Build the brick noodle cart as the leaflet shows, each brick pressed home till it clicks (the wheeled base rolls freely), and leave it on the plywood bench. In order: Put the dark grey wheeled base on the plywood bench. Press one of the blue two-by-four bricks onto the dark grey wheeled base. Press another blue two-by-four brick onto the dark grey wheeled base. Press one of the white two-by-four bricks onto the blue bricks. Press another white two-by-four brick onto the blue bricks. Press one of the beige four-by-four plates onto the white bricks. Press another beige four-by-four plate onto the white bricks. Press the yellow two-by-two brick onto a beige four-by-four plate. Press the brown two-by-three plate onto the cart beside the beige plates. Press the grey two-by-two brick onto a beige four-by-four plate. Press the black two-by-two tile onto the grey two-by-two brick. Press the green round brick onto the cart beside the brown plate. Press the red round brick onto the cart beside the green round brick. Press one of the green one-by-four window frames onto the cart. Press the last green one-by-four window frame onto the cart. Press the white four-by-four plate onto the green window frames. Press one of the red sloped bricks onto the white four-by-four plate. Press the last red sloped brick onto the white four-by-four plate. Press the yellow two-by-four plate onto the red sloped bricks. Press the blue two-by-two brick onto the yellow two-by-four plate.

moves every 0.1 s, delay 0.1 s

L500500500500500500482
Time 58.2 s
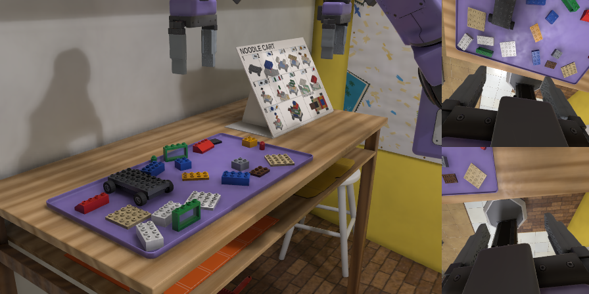C520 R572541535500600500551500586094e652473555 L485539466500600500551500586094e536474399

R502498506e503505505 L499503493500499500500
R505496514e507512512 L496509482500498500500
R508491527e513523522 L492517467500496500500
R511487538e516532528 L488524453500494500500
R512487541e516534527 L485529444500493500500
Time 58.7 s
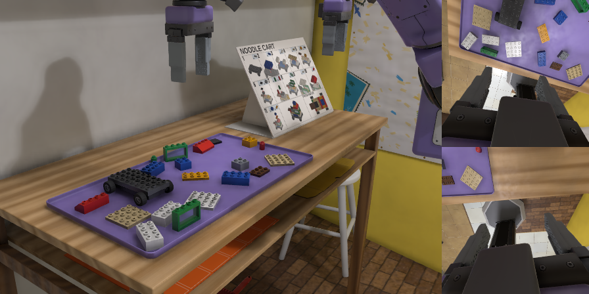C520 R574539541500600500551500586094e655477559 L483544458500600500548500588076e536475395

R511490535e512529521 L484532440500492500500
R507493523e507518512 L484532440500492500500
L484531440499492500500
L484530441499492500500
L484531443499492500500e501519470
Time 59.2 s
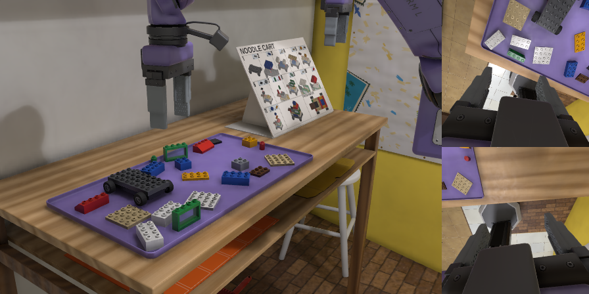C520 R578536553500600500551500586094e660488568 L475558431500600500537500593076e536481377

L483531443500492500500e501522470
L483531442500492500500e501524471
L483532440499492500500e502523474
L484532439499492500500e502524476
L484532440499492500500e502524479
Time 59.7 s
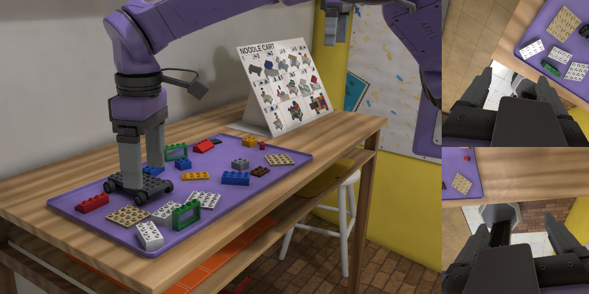C520 R578536553500600500551500586094e660488568 L467573404501600500525500597076e536491363

L484531442499492500500
L486527449499493501500
L489520459499495501500
L493512474500497501500
L496505487
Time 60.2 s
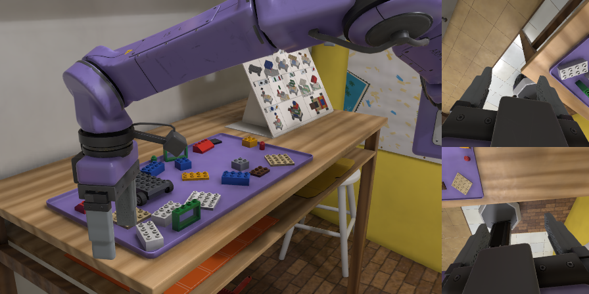C520 R578536553500600500551500586094e660488568 L461585380500600500514500599076e536501355

L499501496499499500500
hold
hold
hold
B500500496
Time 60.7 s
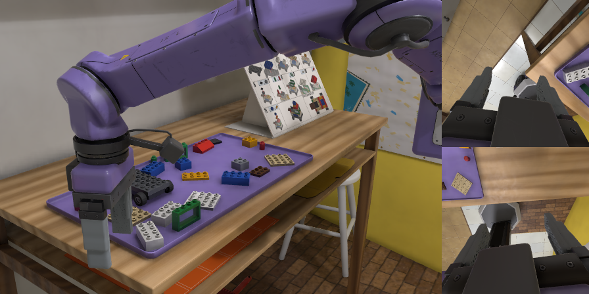C520 R578536553500600500551500586094e660488568 L460586378500600499513500599076e536502355

B499500485
B497500470
R502500502 L500499502 B496500456
B496500444
L500499502 B495500435
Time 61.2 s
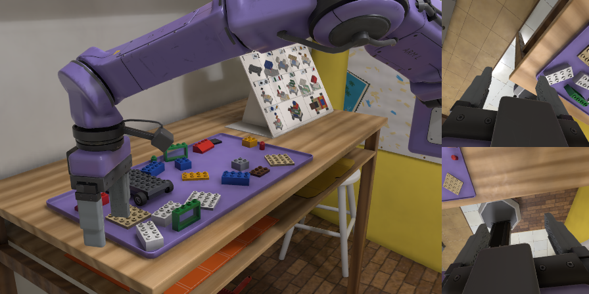C520 R589536557500600500559500580094e670488565 L455586395500600500523500597076e530502362

L500500502 B494500429
L500500501 B494500426
B494500426
R501500500 B494500429
B494500436
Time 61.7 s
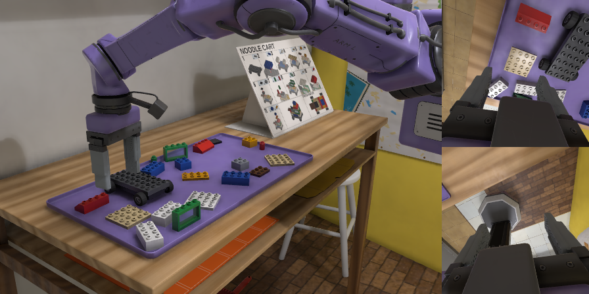C520 R623536563500600500578500562094e702488549 L450586442500600499548500588076e514502390

B495500446
B497500458
L499500498 B498500472
R498500500 B499500487
R497500500 L499501498
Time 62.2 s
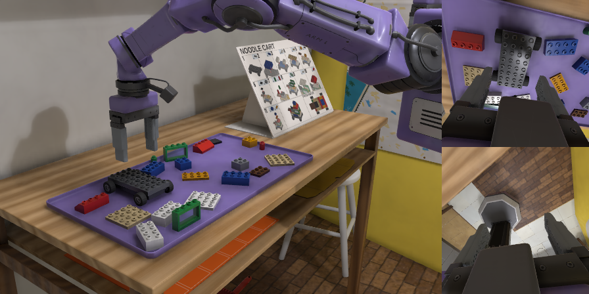C520 R643536561500600500587500549094e721488533 L454586470500600499561501579076e507502411

hold
hold
hold
R501500500 L501499500
hold
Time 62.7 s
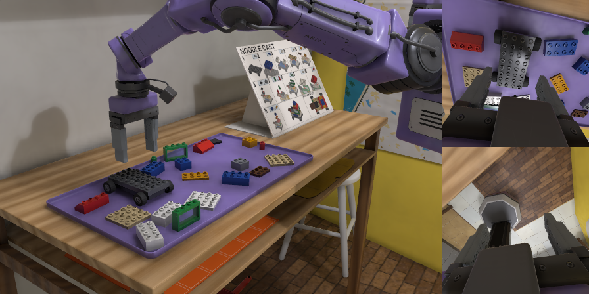C520 R643536561500600500587500549094e721488532 L453586469500600499561500579076e507502411

hold
hold
L499502498
L499505496
L500512496
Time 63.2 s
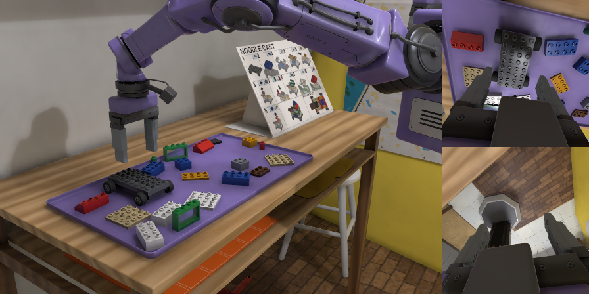C520 R643536561500600500587500549094e721488532 L453586469500600499561500579076e507502411

L500518498
L500524499
L499527500
L500529500e495514502
L500528500
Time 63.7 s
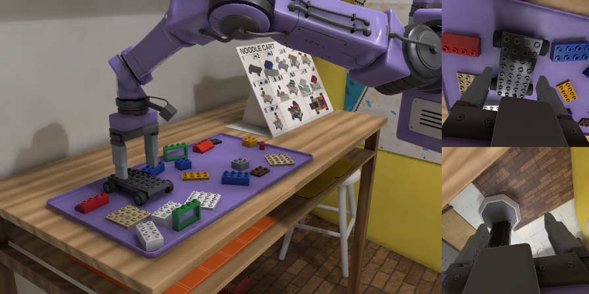C520 R643536561500600500587500549094e721488532 L453596468500600499561501579076e506505412

L500520500
L500511500
L500504500
L500501500501500500460
L500500500500500500460
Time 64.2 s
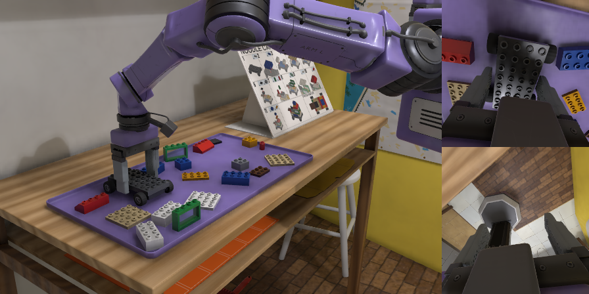C520 R643536561500600500587500549094e721488532 L453603468500600499561500579076e504509413

L500500500500500500460
L500500500500500500490
L500498500500500500490
L500486500500500500490
L503472503
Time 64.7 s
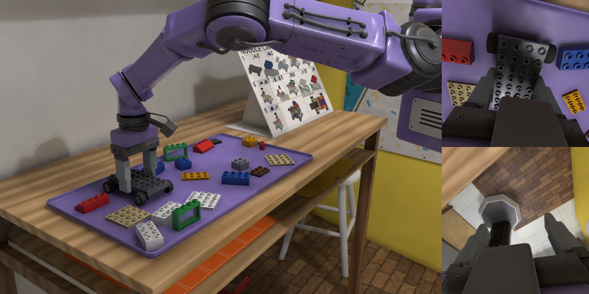C520 R643536561500600500587500549094e721488532 L453603468500600499561500579063e504509413

L514459513500505500500e508481494
L529456524500511500500e509478497
L543468535500517500500e507480503
L553485543499520500500e504483512
L558498547499522499500e501487520
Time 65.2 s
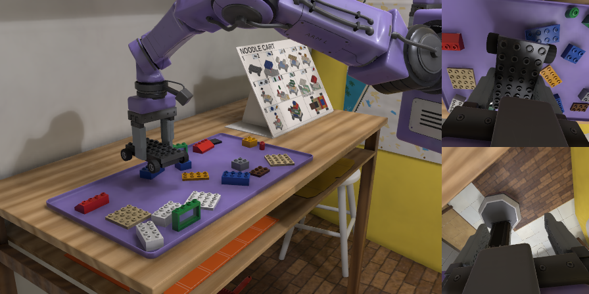C520 R643536561500600500587500549094e721488532 L465587477499600500572500569063e508501411

L560502548500523499500e501488525
L561503547501523499500e501489529
L562502547501523499500e502489534
L562502548501524499500e503490539
L561502549501524499500e505492543
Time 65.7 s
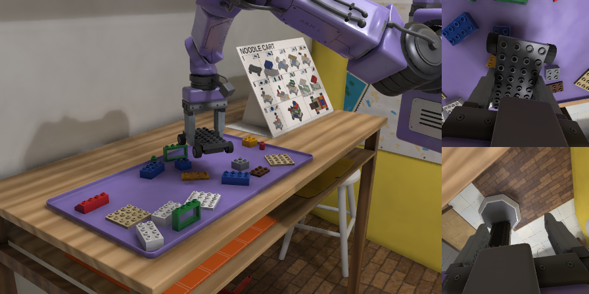C520 R643536561500600500587500549094e721488532 L492588499500600499592501539063e508495424

L560504550501523500500e508494548
L560504550501523500500e511496552
L560505550500523499500e514499553
L560505550500523499500e516502553
L560505550501523499500e519506553
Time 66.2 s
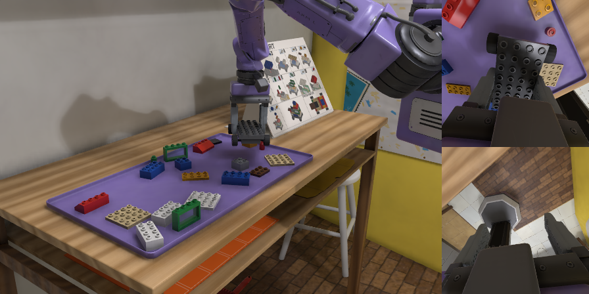C520 R643536561500600500587500549094e721488532 L520590521499600499600501503063e513492446

L561504549501524499500e522508551
L561504549501524499500e526511550
L561504548501523499500e529514549
L560504549501523499500e531518548
L558504549501523500500e534522546
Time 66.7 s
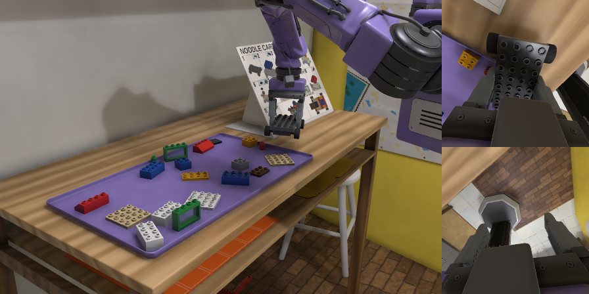C520 R643536561500600500587500549094e721488532 L548591543499600499594500466063e524495470

L555511547501522500500
L550519541501520499500
L535528527501513499500
L518530513
L506524503
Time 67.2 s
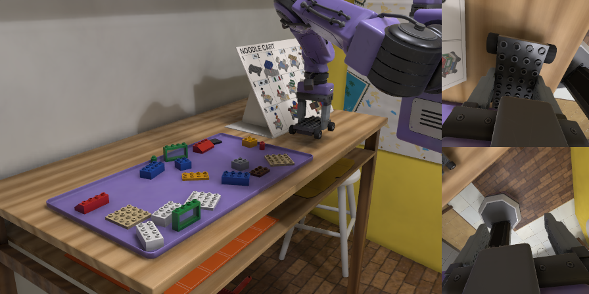C520 R643536562500600500587500549094e721488532 L569599561499600499580500440063e540507489

L501513500
L500505500
hold
hold
hold
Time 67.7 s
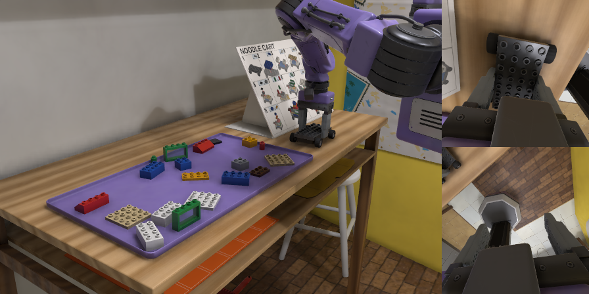C520 R643536561500600500587500549094e721488532 L570604561500600500580500440063e542511491

hold
L500500499
L500501499
L500501500
L501501500500500500514
L501501500500500500511
hold
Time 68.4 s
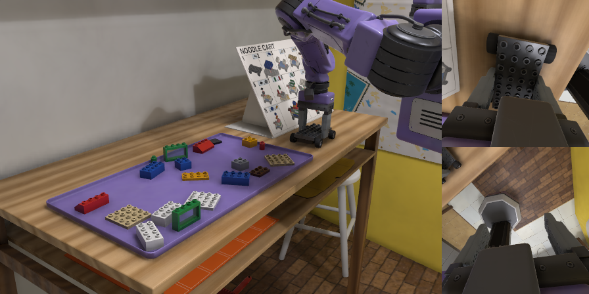C520 R643536561500600500587500549094e721488532 L570604561500600500580500440074e542511491

hold
L500498500
L500487499
L498475496e493486492
L486469482500497500500e481475481
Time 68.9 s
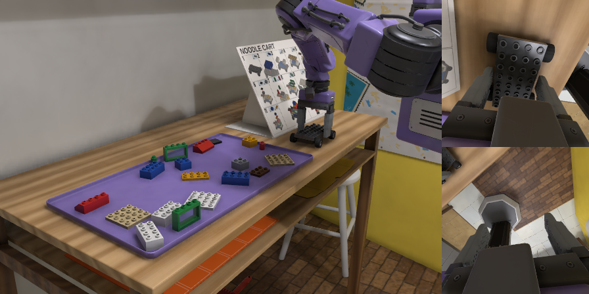C520 R643536561500600500587500549094e721488532 L570602561500600500580500440074e542511491

L473472464500493500500e469469468
L461482449500490500500e462468458
L456493440500490500500e460473451
L453499437499490500500e461479447
L453501437499489500505e464484444
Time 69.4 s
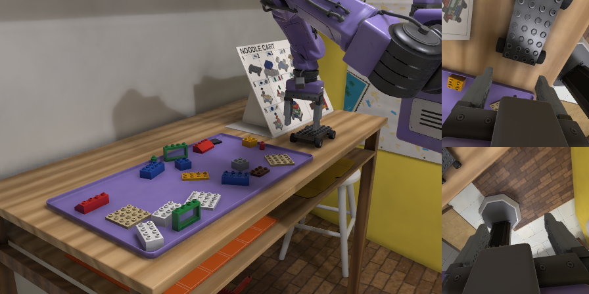C520 R643536561500600500587500549094e721488532 L555593542499600501587501450074e528498476

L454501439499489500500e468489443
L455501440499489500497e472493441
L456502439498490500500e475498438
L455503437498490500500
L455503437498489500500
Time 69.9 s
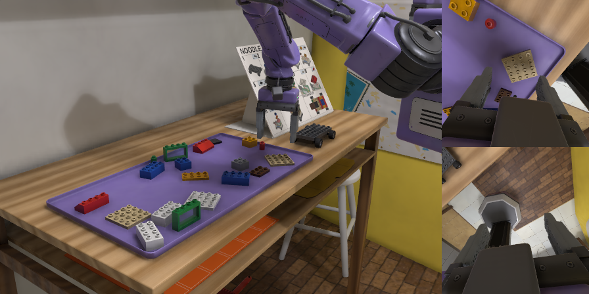C520 R643536561500600500587500549094e721488533 L534593514500600501594501465076e513493449

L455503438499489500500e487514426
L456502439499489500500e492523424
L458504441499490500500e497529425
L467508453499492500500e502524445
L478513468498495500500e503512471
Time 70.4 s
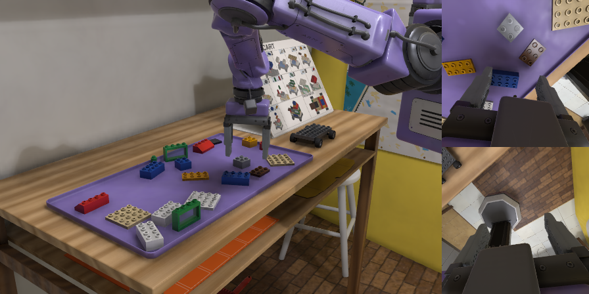C520 R643536561500600500587500549094e721488532 L513594487500600501598500481076e507501413

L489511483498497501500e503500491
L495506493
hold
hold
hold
